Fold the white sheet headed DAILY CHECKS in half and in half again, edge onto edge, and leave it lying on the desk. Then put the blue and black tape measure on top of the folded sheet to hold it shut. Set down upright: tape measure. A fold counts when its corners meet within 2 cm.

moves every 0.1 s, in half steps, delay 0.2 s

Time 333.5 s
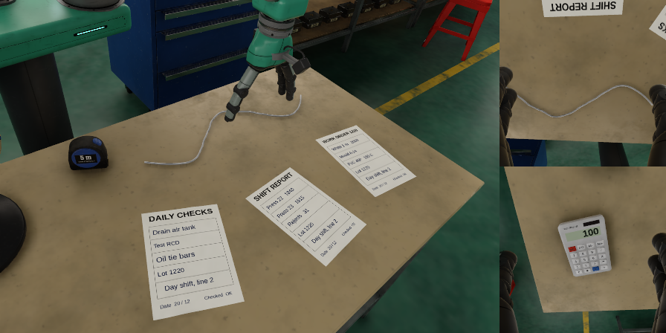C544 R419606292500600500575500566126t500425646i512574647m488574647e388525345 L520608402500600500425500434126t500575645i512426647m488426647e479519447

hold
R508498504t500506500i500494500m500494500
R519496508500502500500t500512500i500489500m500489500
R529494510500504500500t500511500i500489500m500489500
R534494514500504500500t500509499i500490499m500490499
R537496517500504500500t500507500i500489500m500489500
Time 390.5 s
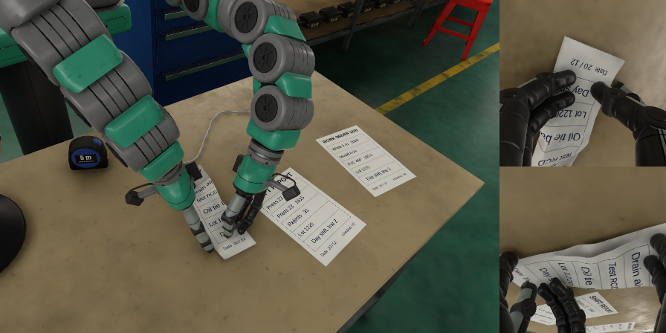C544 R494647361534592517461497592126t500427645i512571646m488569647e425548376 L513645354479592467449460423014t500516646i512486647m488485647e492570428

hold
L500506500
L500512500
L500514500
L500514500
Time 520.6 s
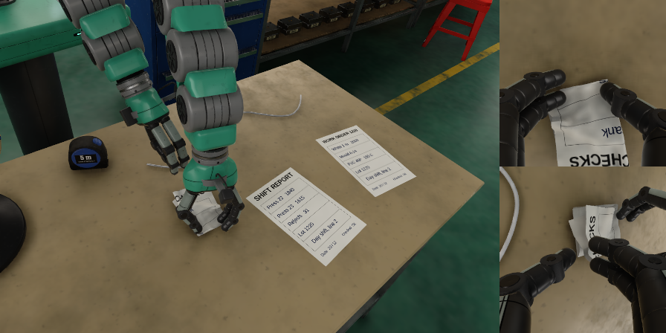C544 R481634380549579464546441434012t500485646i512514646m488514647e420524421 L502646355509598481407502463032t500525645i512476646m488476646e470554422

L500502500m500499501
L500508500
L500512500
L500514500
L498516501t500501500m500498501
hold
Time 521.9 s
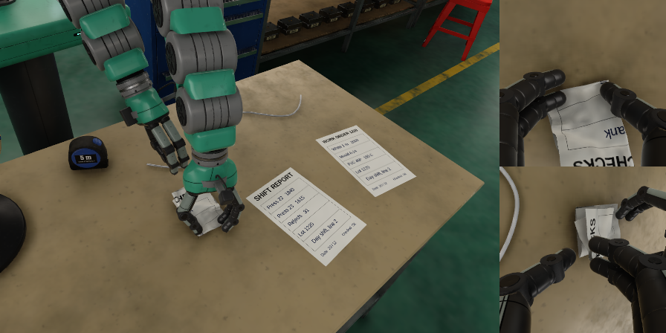C544 R481634380549579464546441434012t500485646i512514646m488514647e420524421 L502647355510598481407502463033t500526646i512475646m488476646e470555422

R500506500496500498500t500495500i500505500m500505500 Lm500495503
R500508503493498498500i500505500
R501508502490498497500
R503508500489498496500 Lt500501500m500494503
R503512500489500496500
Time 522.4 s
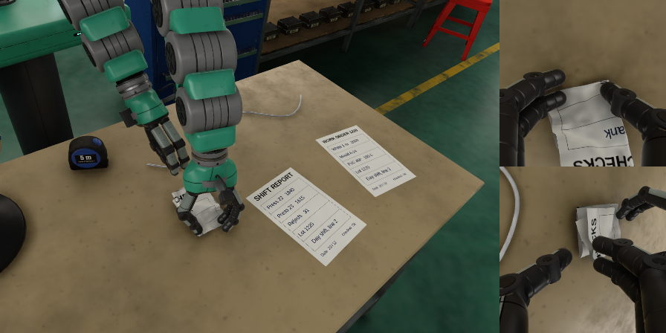C544 R481635381550578462546439436020t500480646i512518646m488518647e420525421 L502647355510598481407502463033t500526646i512475646m488476646e470555422

R503514498489500496500 Lm500494504
R503514498489498496500
R504514499488498494500 Lm500493504
R504514499486498496500 Lt500501500
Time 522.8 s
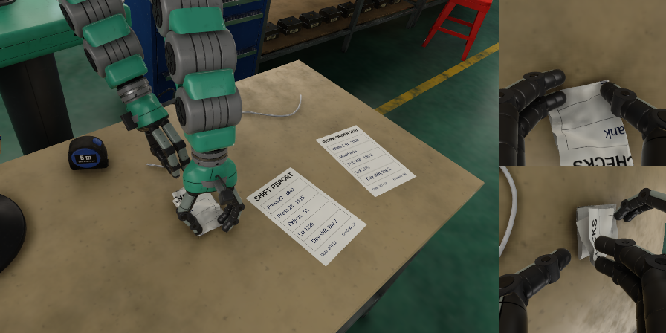C544 R482637380552574457545434440022t500480646i512519647m488519647e422529422 L502647355510598481407503463033t500526646i512475646m488476646e470555422

R504516499488498497500 Lm500492503
R507514499488498497500
R509514495490500497500
R511514491490500497500 Lm500491503
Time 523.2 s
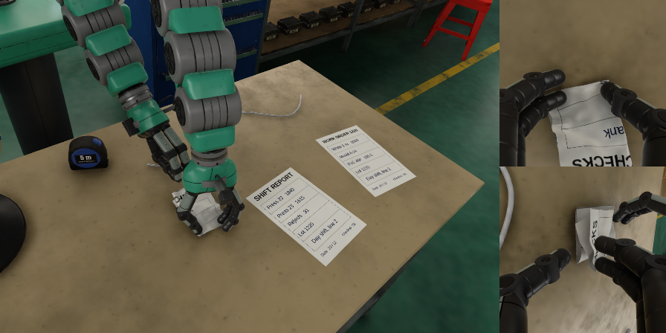C544 R483640380555568451544427447022t500480646i512519647m488519647e424534423 L502646356510598481407503463033t500526645i512475646m488477646e469555422

R509512493492500499500
R508510494493500498500
R506504495 Lm500491503
R505500496
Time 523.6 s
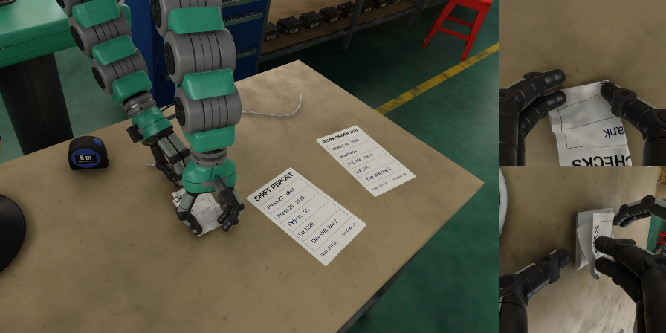C544 R485643379556564447543423453022t500480646i512519647m488519647e427539424 L502646355510598481407503463033t500526645i512475646m488476646e469555422

R505498496 Lm500490503
R506498495
R506498495
R506498495
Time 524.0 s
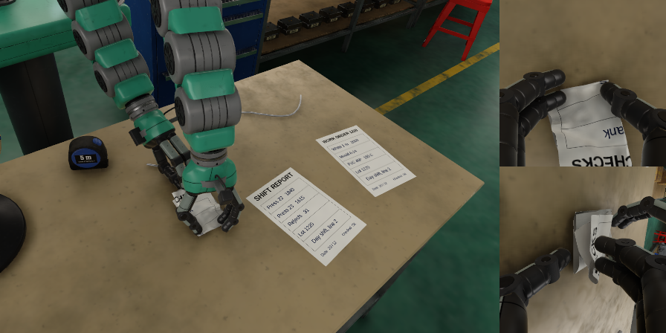C544 R486643378557562446542422455022t500480646i512519647m488519647e428540424 L502646355510598481407503463033t500526645i512475646m488476646e469555422

R507498492 Lm500490504
R507498492 Lt500502501m500489504
R508496494
R509494495
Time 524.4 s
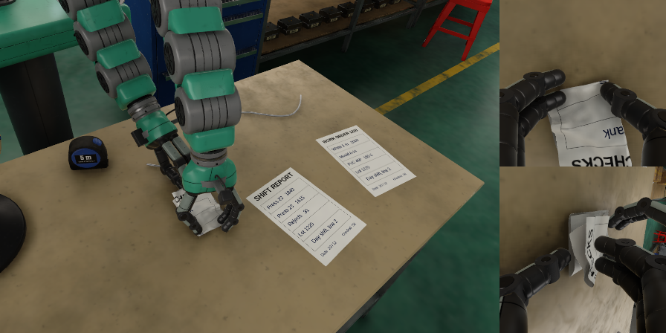C544 R487643376557562446542422455022t500480646i512519647m488519647e429540424 L502646355510598481407503463033t500526645i512475646m488476646e469555422

R509496493
R509498493
R509498493 Lm500488503
R508500494
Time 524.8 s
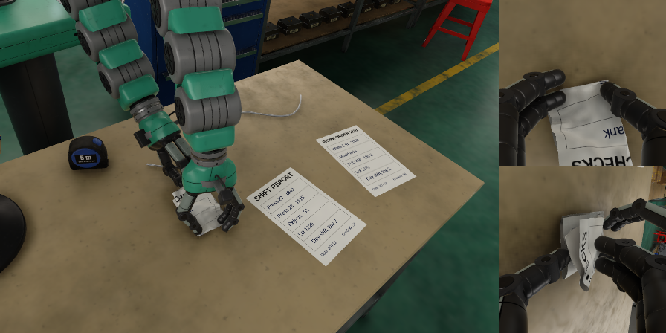C544 R489642375557562446542422455022t500480646i512519647m488519647e429540423 L502646355510598481407503463033t500526646i512475646m488476646e469555422

R505500493
R505502493
R505502493 Lm500488504
hold
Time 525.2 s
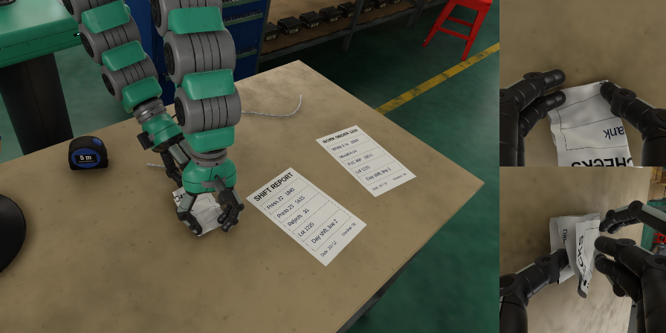C544 R491642374557562446542422455022t500480646i512519647m488519647e430540423 L502646355510598481407503463033t500525646i512475646m488476646e469555422

R502500499
Lt500503500m500487504
hold
hold
hold
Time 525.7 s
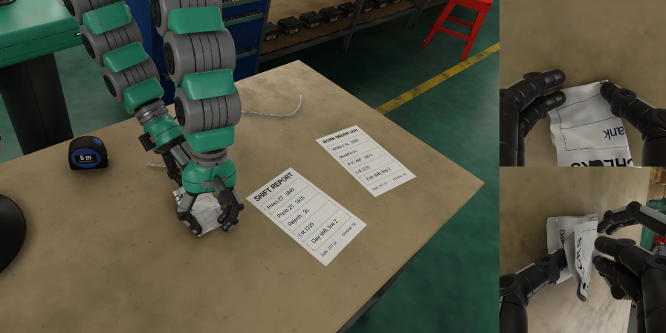C544 R492642373557562446542422455022t500480646i512519647m488519647e430540422 L502646355510598481407503463033t500526645i512475646m488476646e469555422

Lt500499500
hold
Rt500505500i500495500m500495500
R502502499 Lt500499500
Rt500505500i500495500m500494500 L501518502t500499500m500487504
R500504497t500505500i500495500m500494500
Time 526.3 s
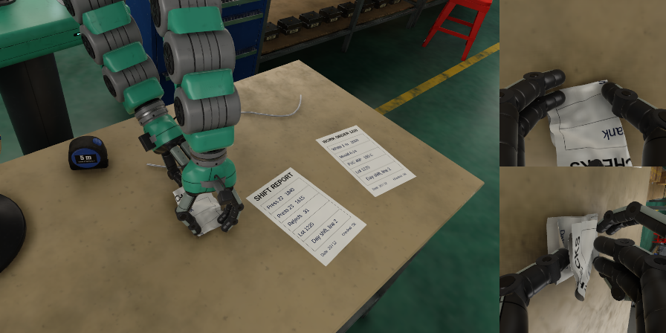C544 R492642373557562446542422455018t500482646i512517647m488517647e430540422 L502646355510598481407503463034t500527646i512475646m488475646e469555422

R500504497t500505500i500495500m500494500 Lt500499500
R503504498t500505500i500495500m500494500 L501516502
Rt500505500i500495500m500494500 Lt500499500
R502504499t500505500i500495500m500494500 Lt500499500m500487503
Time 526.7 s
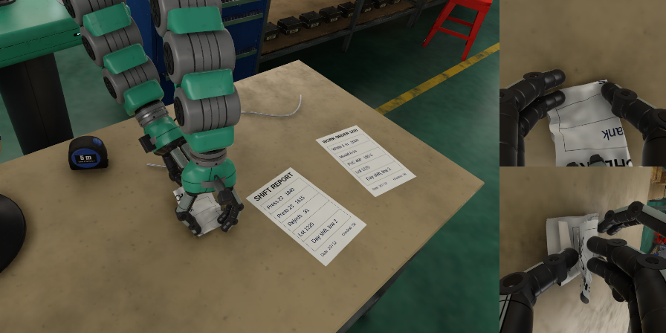C544 R492642372557562446542422455006t500488646i512511647m488510647e430541422 L502646355510598481407503463034t500526646i512475646m488475647e469555421

R502504499t500505500i500495500m500494500
Rt500506500i500495500m500494500
R502502499t500506499i500494499m500494499
Rt500503498i500498499m500496498
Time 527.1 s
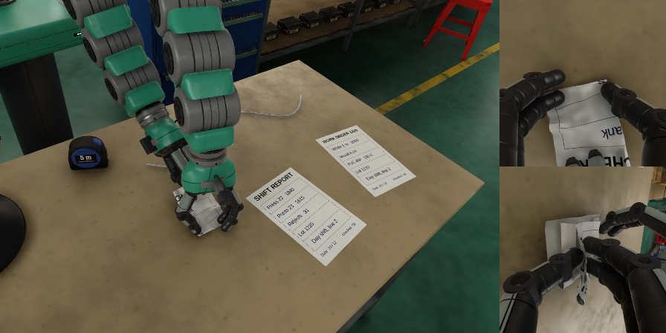C544 R492643372557562446542422455000t500492646i512507647m488505648e431541422 L502646355510598481407503463034t500526646i512475646m488475647e469555421

Rt500506497i500495498m500493497
Rt500507497
hold
Lm500488503
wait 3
R499500498 Lt500499499
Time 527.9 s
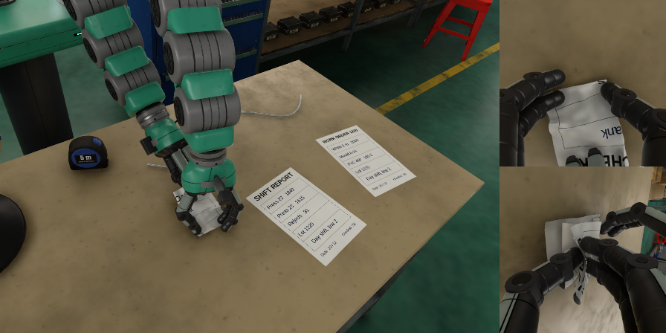C544 R492643372557562446542422455000t500492647i512505647m488504648e431542422 L502646355510598481407503463034t500526646i512475646m488475647e469555421

R497500500
R496500501
R496500501
R494500499
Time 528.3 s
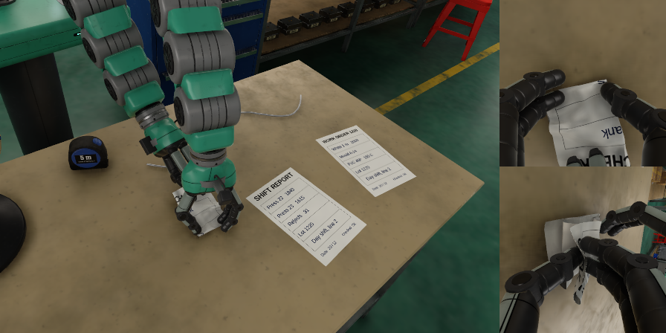C544 R492643372557562446542421455000t500493647i512505647m488505648e431542421 L502646355510598481407503463034t500526645i512475646m488475647e469555421

hold
R494502499 Lt500499500m500489503
R494502499
R494500499
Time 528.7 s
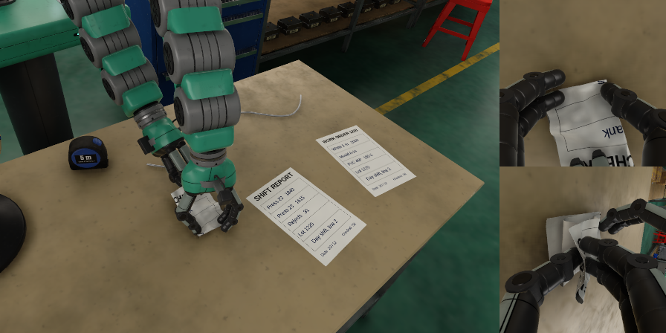C544 R491643372557562446542421455000t500493647i512505647m488505648e430541421 L502646355510598481407503463034t500526645i512475646m488475647e469555421

R494500499
R494500499
Lt500500501
R496500501
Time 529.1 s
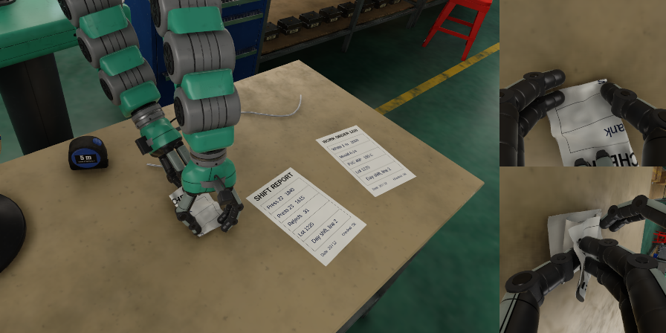C544 R490643372557562446542421455000t500493647i512505647m488505649e430541420 L502646355510598481407503463034t500526645i512475646m488475646e469555421

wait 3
R498500501
Lt500499499
hold
hold
R500498500
R501496502499500498500 Lt500501500
R501494502
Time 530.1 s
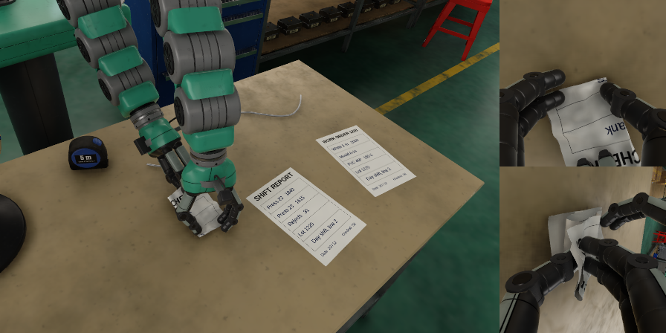C544 R490643372557562446542421455000t500493647i512505647m488505649e429541420 L502646355510598481407503463033t500525645i512475646m488475646e469555421

R503494500496500498500
R503494500496500498500
R503494500496500495500
R504494499496500495500
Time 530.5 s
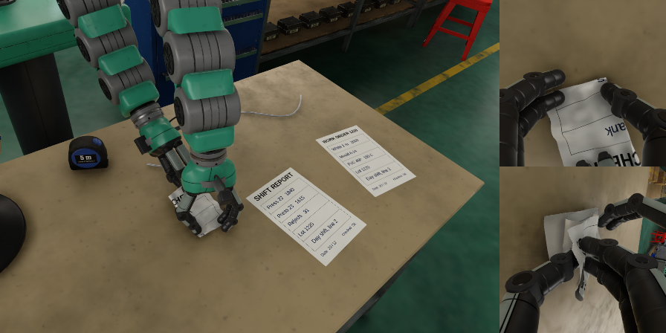C544 R490642371558560445541420456000t500493647i512505647m488505649e429541421 L502646355510598481407503463034t500526645i512475646m488475646e469555422

R504494499495500497500
R504492499495500497500
R504494499496502495500
R503494500496502495500
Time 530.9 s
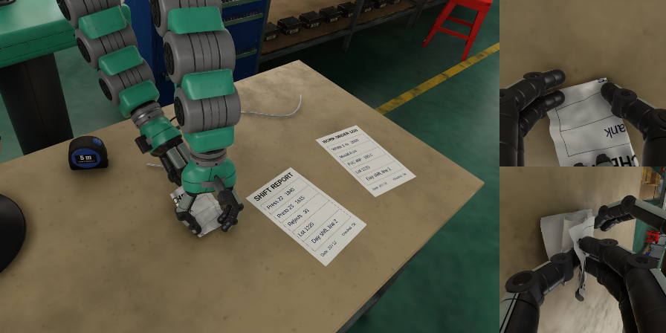C544 R491641371559558443539418458000t500493647i512505647m488505649e430542421 L502646355510598481407503463034t500526645i512475646m488475646e469555422

R503496500496500495500 Lm500490504
R503496500496500495500
R502496499496502495500 Lt500500501
R502496499
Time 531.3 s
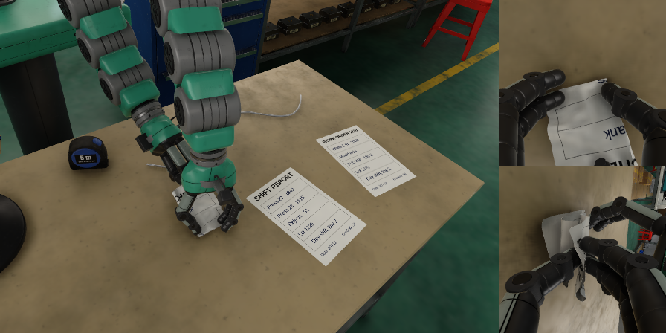C544 R492639371561553441536416460000t500493647i512505647m488505648e430543422 L502646355510598481407503463034t500526645i512475646m488475646e469555422

hold
R500500500499500498500 Lm500489503
Lt500499500
R500500500
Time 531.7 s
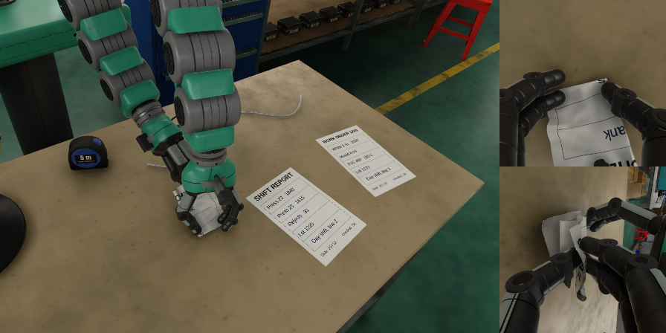C544 R492639371561551440534414462000t500493647i512505647m488505648e430544422 L502646355510598481407503463034t500526646i512475646m488475647e469555422

hold
Lt500500499
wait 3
R499500498497500500500
R500498497496500498500
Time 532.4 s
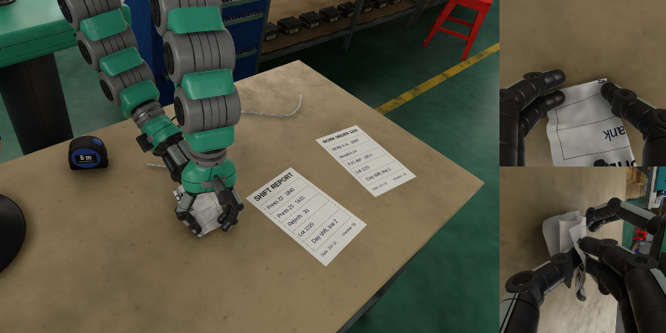C544 R492639371562551440533414462000t500493647i512505647m488505648e430544422 L502646355510598481407503463034t500526645i512475646m488475647e469555421

R502498499498500497500
R502496499496500495500
R502496499495500494500
R502496499495500494500
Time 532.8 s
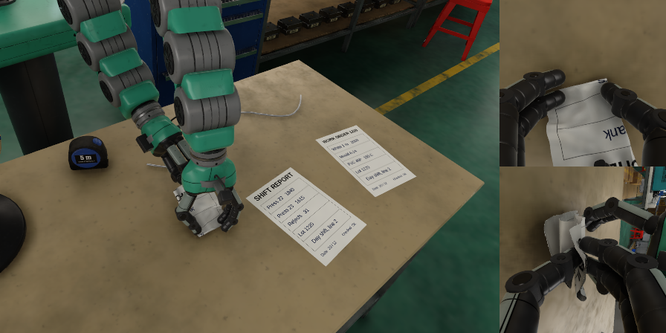C544 R492638370562549439533413464000t500493647i512505647m488505648e430545423 L502646355510598481407503463034t500526645i512475646m488475647e469555421

R502496499493500495500
R502496499492500493500 Lm500489502
R503496498494500492500
R503496498494500492500
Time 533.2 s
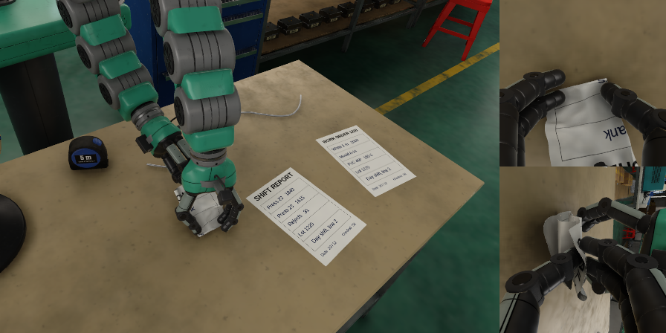C544 R492637370564543437529410468000t500493647i512505647m488505648e431547423 L502646355510598481407503463034t500526645i512475646m488475647e469555421

R504496499492500493500 Lt500500501
R504496499492500493500
R505496496492500493500
R503496495495500494500 L501516502
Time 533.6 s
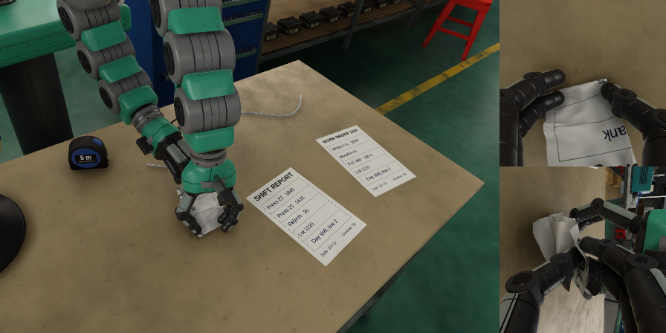C544 R493636369566537435524407472000t500493647i512505647m488504648e432550423 L502647355510598481407503463034t500526645i512475646m488475646e469555422

R502498496495500494500 Lt500501500m500490504
R502498496493500495500
R503498498495500497500
R502498499498500497500
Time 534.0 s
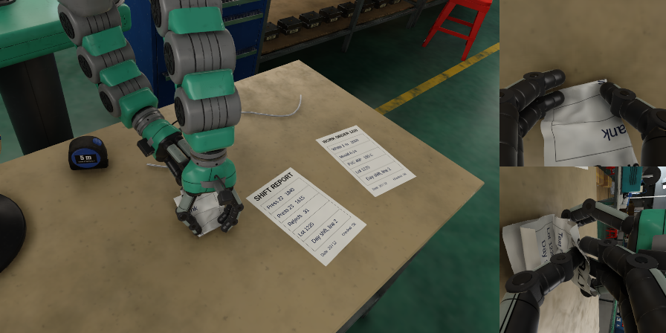C544 R494635368568532433520405475000t500493647i512505647m488504648e433552423 L502646355510598481407502463033t500525646i512475646m488475646e469555422

R500498500 L501518502
R500500500499500498500
R500500500 L501516502
hold
